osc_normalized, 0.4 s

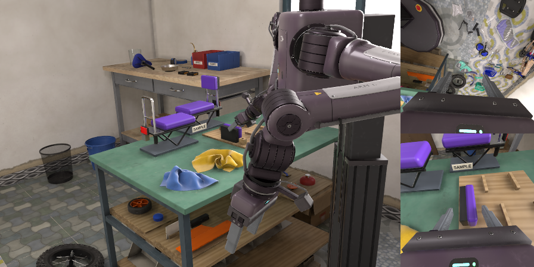R 258 -588 85, 54 -54 -64, -71 -70 0, 68. L 274 464 181, 26 -14 -95, 56 83 3, 74. Base. Camera 296 1130 630, 8 -95 -32, -100 -6 -5

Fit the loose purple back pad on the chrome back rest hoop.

[0.095, -0.120, -0.145, 0.000, 0.000, 0.000, -0.24, 0.000, 0.000, 0.000, 0.000, 0.000, 0.000, -0.34, 0.000, 0.000, 0.000]
